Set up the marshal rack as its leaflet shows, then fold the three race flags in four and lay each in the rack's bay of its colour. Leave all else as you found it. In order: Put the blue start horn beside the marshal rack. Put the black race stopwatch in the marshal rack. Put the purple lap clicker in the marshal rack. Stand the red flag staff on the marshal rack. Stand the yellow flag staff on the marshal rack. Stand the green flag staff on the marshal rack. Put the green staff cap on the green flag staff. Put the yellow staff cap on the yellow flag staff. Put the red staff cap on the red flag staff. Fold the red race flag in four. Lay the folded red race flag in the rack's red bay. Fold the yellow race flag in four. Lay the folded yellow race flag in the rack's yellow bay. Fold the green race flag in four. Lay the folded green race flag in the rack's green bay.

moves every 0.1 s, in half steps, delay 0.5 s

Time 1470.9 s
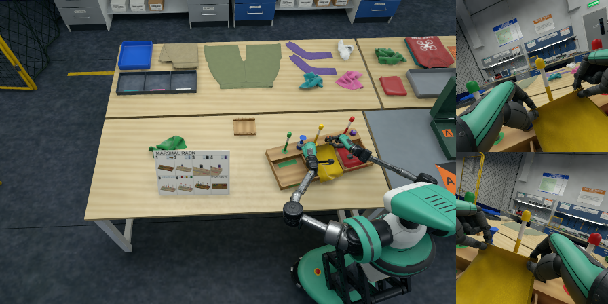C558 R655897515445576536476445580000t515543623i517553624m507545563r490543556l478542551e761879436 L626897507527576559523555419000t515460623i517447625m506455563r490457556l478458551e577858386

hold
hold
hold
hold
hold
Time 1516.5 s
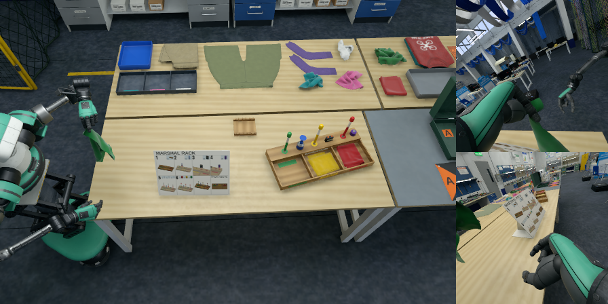C558 R329877409497567574600500505021t515521624i515572625m506544574r490540566l479539560e239836322 L333803468497588453459542581000t508437616i522475612m506448569r490457556l478458551e285831552

hold
hold
hold
Li501505496
hold
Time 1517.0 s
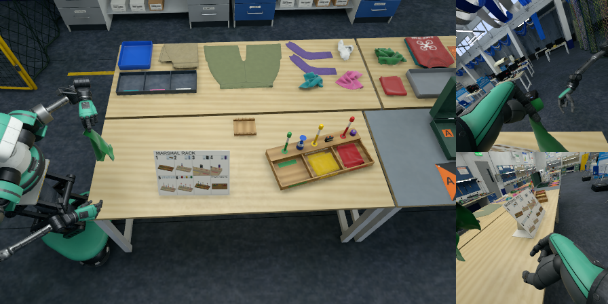C558 R329877409497567574600500505021t515521624i515572625m506544574r490540566l479539560e239836322 L333803468497588453460542582000t508437616i522475612m506448569r490457556l478458551e285831552

hold
hold
hold
hold
hold
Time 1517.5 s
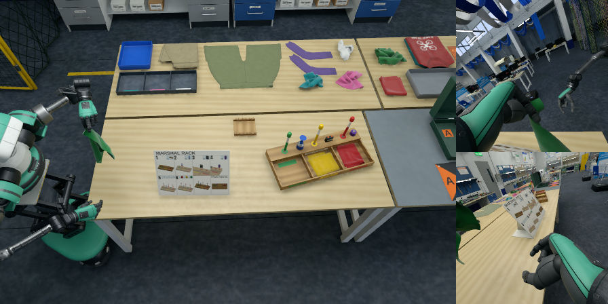C558 R329877409497567574600500505021t515521624i515572625m506544574r490540566l479539560e239836322 L333803468497588453460542582000t508437616i522476611m506448569r490457556l478458551e285831552

hold
hold
hold
hold
hold
